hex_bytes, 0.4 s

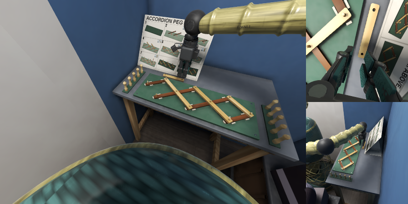R 171 374 529, 0 100 -1, 48 1 88, 26. Base. Camera 436, 0 77 64, 100 0 0

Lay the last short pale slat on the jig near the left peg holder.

A388568D380A812751C58800800800
